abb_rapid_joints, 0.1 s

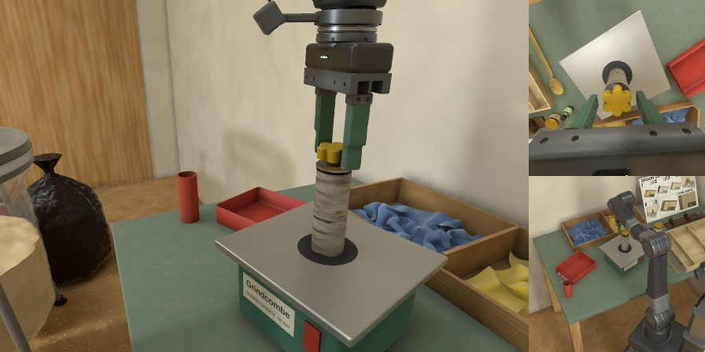R joints 24 20 67 0 93 14, 459 -247 261, 0 0 -100, 61 79 0, 59. Torso joints 337. Camera 84 -404 377, 77 54 -35, 58 -82 1
MoveAbsJ [23.7,20.3,67.2,-0.2,92.7,14.1], vmax, fine, tool0;
g_MoveTo 58.6;
Set_torso [337.4];

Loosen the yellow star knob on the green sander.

MoveAbsJ [23.7,20.2,67.2,-0.1,92.8,38.6], vmax, fine, tool0;
